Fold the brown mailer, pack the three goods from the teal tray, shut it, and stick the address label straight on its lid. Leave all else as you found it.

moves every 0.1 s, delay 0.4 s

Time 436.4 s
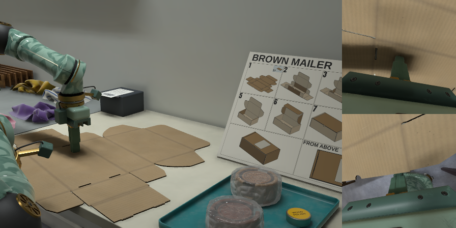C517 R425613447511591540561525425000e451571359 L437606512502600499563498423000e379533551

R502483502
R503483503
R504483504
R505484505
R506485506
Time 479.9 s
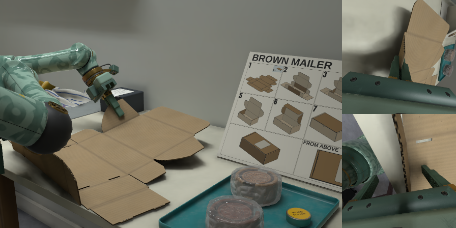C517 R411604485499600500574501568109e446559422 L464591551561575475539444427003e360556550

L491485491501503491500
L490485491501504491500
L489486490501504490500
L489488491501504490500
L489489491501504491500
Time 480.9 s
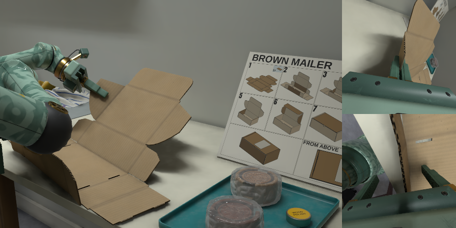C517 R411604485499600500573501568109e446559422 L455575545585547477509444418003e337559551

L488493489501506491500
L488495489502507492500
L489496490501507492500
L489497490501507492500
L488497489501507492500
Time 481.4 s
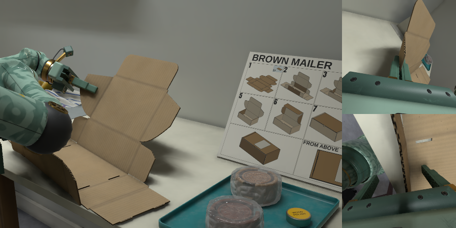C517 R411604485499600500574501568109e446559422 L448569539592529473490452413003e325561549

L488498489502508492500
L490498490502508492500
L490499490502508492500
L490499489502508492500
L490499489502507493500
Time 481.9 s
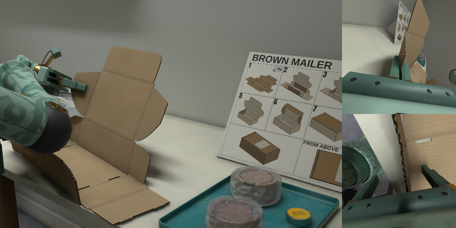C517 R411605485499600499574501568109e446559422 L442567535592514464472461412003e319567542

L491500490502507494500
L493500492501506495500
L495501494500505497500
hold
hold
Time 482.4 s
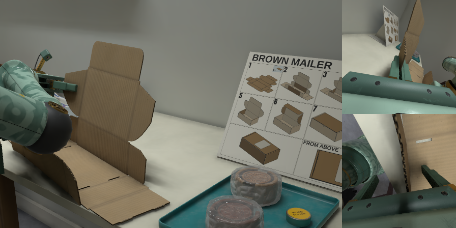C517 R411605485499600499574501568109e446559422 L437565531590503456459473413003e318574535

hold
L499501496499503500500
L497501495500505498500
L494501493501507496500
L493501491501509495500
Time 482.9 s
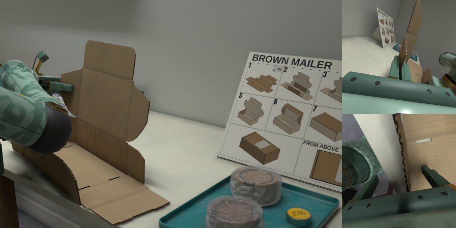C517 R411605485499600500574501568109e446559422 L436565530588500452454477414003e318577532

L492501491502509495500
L492502491502509495500
L493502491502509495500
L493503491503509495500
L493504490503509495500
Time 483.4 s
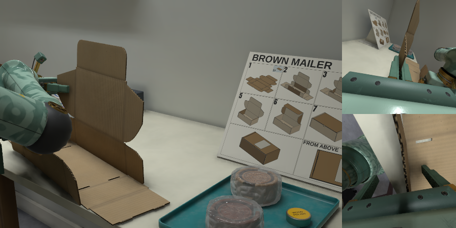C517 R411605485499600499574501568109e446559422 L433565528583495444444486418003e319579530

L492504490503509495500
L493505491503510495500
L494505491503510496500
L493506491503509496500
L493507491503509496500
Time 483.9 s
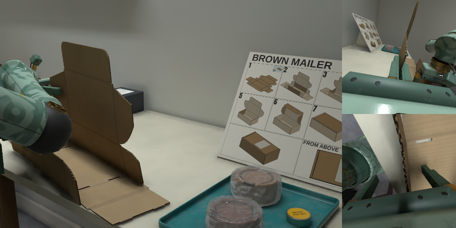C517 R411605485499600499574501568109e446559422 L428565524574491433433500426004e321580529

L494508491504510496500
L494509491503510496500
L493510491503509496500
L494510491504509496500
L494511492504510496500
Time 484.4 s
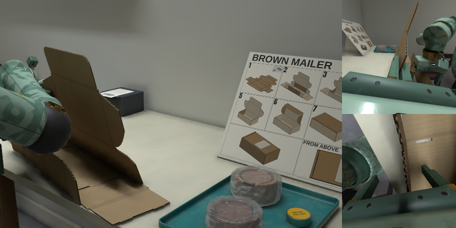C517 R411605485499600500574501568109e446559422 L423567520561493421423516439004e323579531

L494513491504510497500
L495514492503509499500
L496514492502508499500
L498512494502507500500
L498510494502506500500
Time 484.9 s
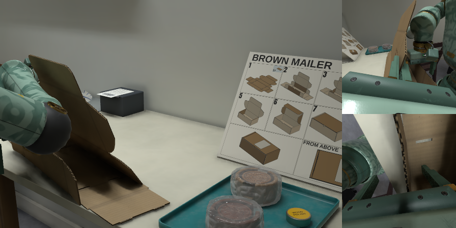C517 R411605485499600500574501568110e446559422 L419570516548497412417530453003e325578533

L499509495
hold
hold
hold
hold
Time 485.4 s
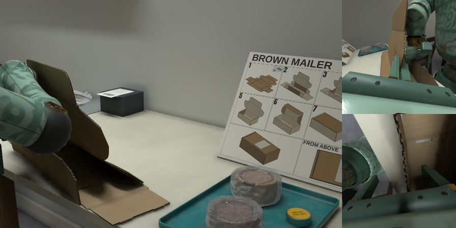C517 R411605485499600500574501568110e446559422 L417572514541500409414533461002e327578534

hold
hold
hold
hold
hold
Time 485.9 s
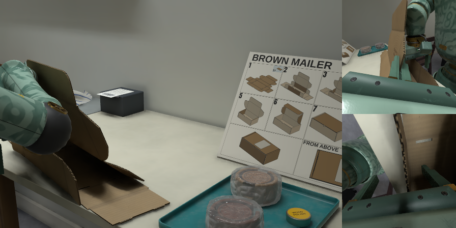C517 R411605485499600500574501568110e446559422 L417572514541500409414533461002e327578534

hold
hold
hold
hold
hold
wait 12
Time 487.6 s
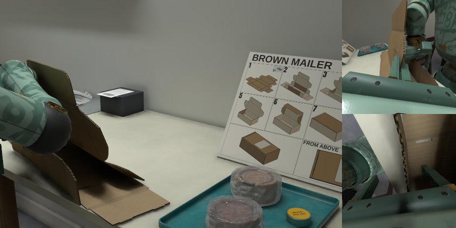C517 R411605485499600500574501568110e446559422 L417572514541499409414533461002e327578534

hold
hold
hold
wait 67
L503500499503503499500
L507495501506505497500
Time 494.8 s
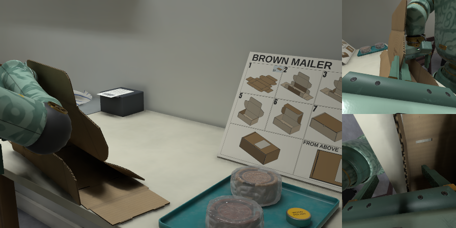C517 R411605485499600500574501568110e446559422 L417572514541499409414533462002e327578534

L510491504507505495500
L512491506507504495500
L516492510506502496500
L518493512505501496500
L513497508
hold
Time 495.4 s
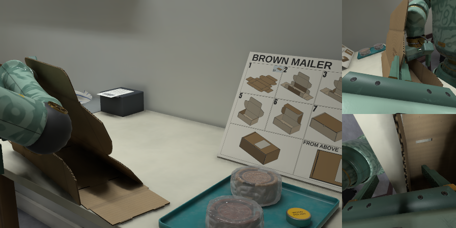C517 R411605485499600500574501568109e446559422 L419569516535504406414540469002e331576537

L503501500
hold
hold
hold
hold
hold
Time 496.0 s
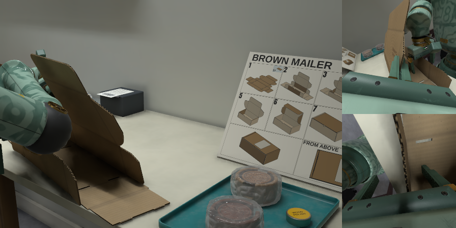C517 R411605485499600499574501568109e446559422 L424566520533507406415545473002e339573541

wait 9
L504501501499498501500
L506500502497497502500
L507499503495495504500
L509499505493494505500
L509499505493493506500
L509500505493493506500
L509500505492493507500
L509500504492494507500
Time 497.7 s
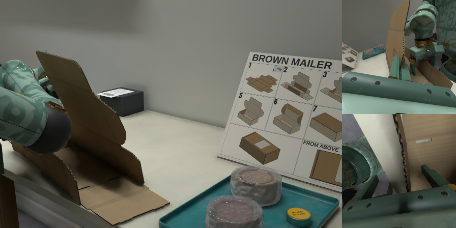C517 R411605485499600499574501568109e446559422 L426566522538501408414537465002e339573540

L509500504493494507500
L509501504493493507500e499506493
L509501504493493507500e500509490
L509501504493493507500e501510489
L509501505493494507500
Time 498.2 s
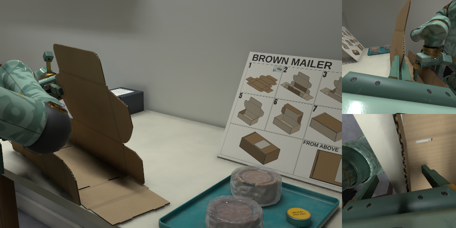C517 R411605485499600499574501568109e446559422 L430565525549494413415519450002e337575539

L509501504493494508500
L508501504493494508500
L508501503494494507500
L506501502495495505500
L505501500496497503500
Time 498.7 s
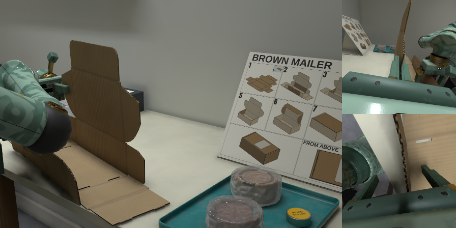C517 R411605485499600500574501568109e446559422 L434565528560492420420503440002e337578536

hold
hold
L502501498499500500500
hold
L502501498499500500540
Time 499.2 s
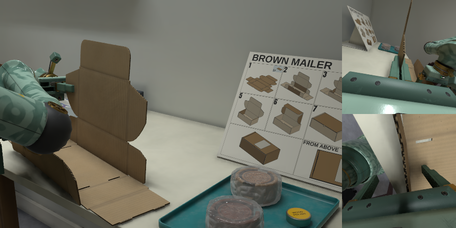C517 R411605485499600500574501568109e446559422 L436565530567492427426490433002e334578535

L502501498499500500540
L502501499499500500540
L500501501499501500540
L500500501499501500534
L501500500500500500500
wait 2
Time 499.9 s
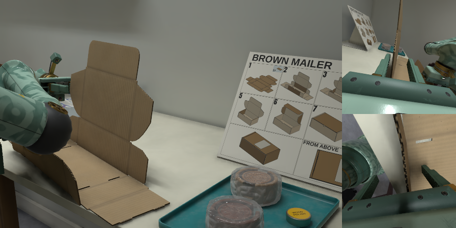C517 R411605485499600500574501568109e446559422 L437565530568492427426490433056e334578535

hold
hold
L501499501501500502497
L503497502503501505491
L505495504505503507500
L506494504506504509494
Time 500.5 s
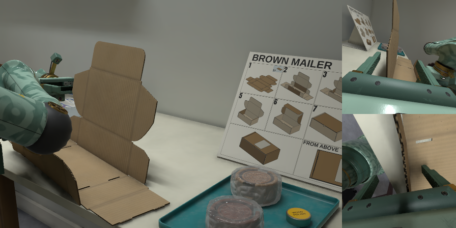C517 R411605485499600500574501568109e446559422 L437565530567491426426489434090e335578535

L506493504506504510500
L506493504506504510494
L506493504507503510500
L506493503507503510493
L506494503506504510500
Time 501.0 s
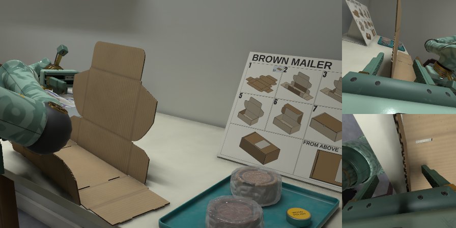C517 R411605485499600500574501568109e446559422 L439563531564505423424486436075e337573541

L507495503506504510491
L511496496507503509500
L515498488508503509492
L518499483508502508500
L519499482508502506495
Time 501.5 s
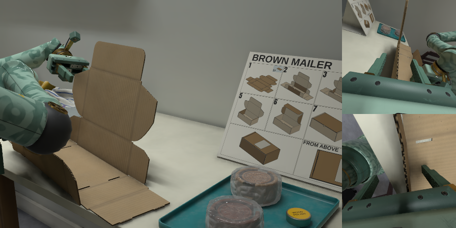C517 R411605485499600500574501568109e446559422 L443560532555526421423478440053e343562549

L516498484506502505500
L511498489504501504500
L505499495
hold
hold
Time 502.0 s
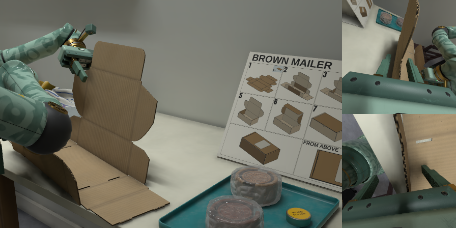C517 R411605485499600500574501568109e446559422 L452559524545546424424476440040e357555551

L501500501500500500460
hold
hold
L500500500
hold
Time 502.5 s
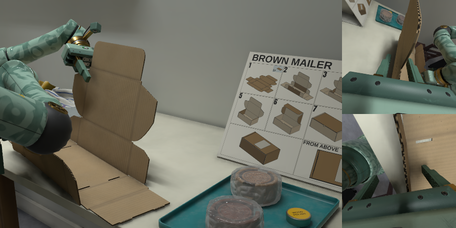C517 R411605485499600500573501568109e446559422 L453558523544548424424475440037e359554551

hold
L498500499501500499500
L496499497502500498500
L494499495502500498500
L492499494502500497500
L492499494502500497500
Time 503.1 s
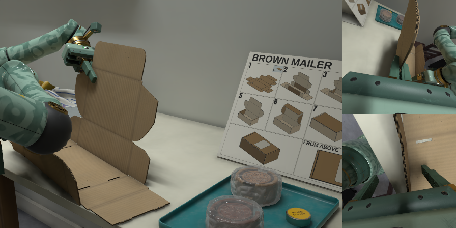C517 R411605485499600500573501568109e446559422 L453558522544548424424476440003e359554551

L494500495502500498500
L496502497
L498504499500500500500
hold
L500505500
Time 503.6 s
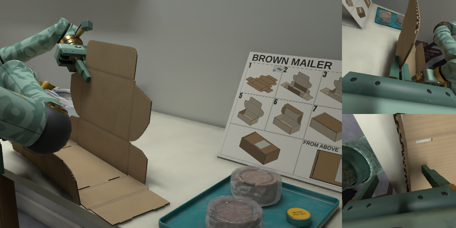C517 R411605485499600500573501568109e446559422 L450557520547549427423483439003e354556552

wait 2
R500498498497502503500
R502489496497504503493e505494500
R506479490499504501500
R510473484500504500489
R516475479500502499500
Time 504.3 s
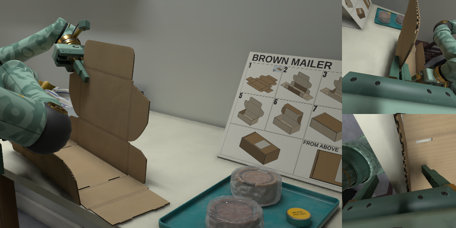C517 R411604485499600499574501568110e446559422 L449557519548549427422485439003e353556552

R520479476501501499488
R522480475501500498500e522486476
R522480474500500498484
R521483472500500499500
R521486470500500500484
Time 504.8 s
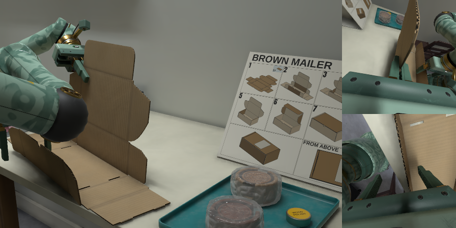C517 R417593477499600500578501563081e455552418 L449557519548549427422485439003e353556552

R521487469e515490468
R521486470499500500483
R522488470
R522491469499500500483
R521498468e504501461
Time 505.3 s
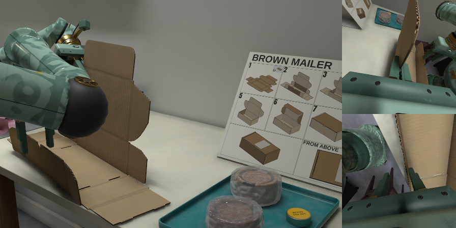C517 R428584461500600502578499563048e466544403 L449557519548549427422485439003e353556552

R520506468500500499486
R517514470
R513519474499500500500
R509525484
R505528494
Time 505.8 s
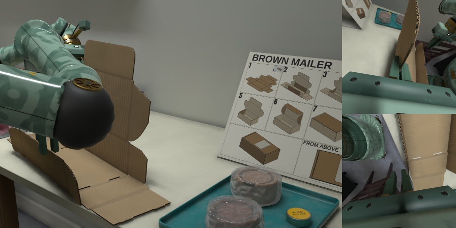C517 R440580444500600501578499563000e471541383 L449557519548549427422485439003e353556552

R502524498e489521493
R501517498
R501508499
hold
R500500500
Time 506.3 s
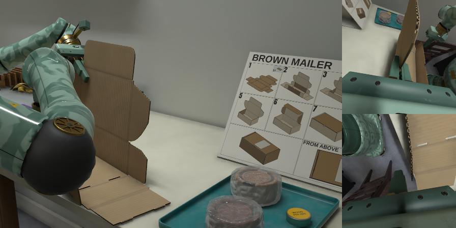C517 R445593435500600501578499563000e467550367 L449557519548549427422485439003e353556552

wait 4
R500500501
hold
hold
hold
R503500501
R505501503
R507502504
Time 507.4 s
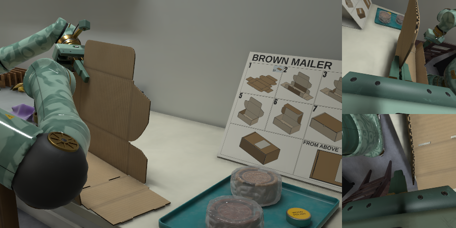C517 R446596435501600501578499563000e465554366 L449557519548549427422485439003e353556552

R509502505500500500514
R510502505500500500507
R511501505500500500517
R511500505
R511500505500500500529
R509500508
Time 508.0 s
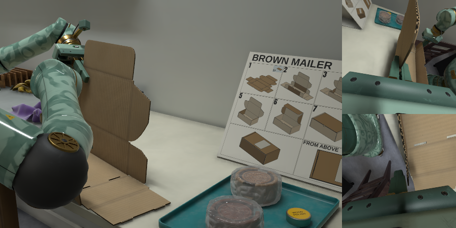C517 R449596436501600501578499563003e464554367 L449557519548549427422485439003e353556552

R506499512500500499512
R503500514
R499501515501500500510
R497500515e498506513
R495500515501499500506
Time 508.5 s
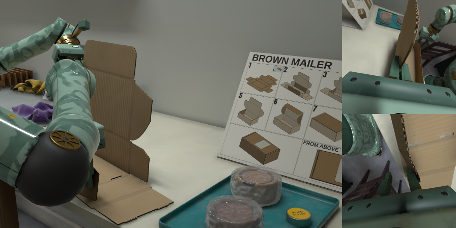C517 R455597439500600500578500563047e465554370 L449557520549548428423485438003e352556552

R494500514
R493500514
R493499513
R492500514
R492500514
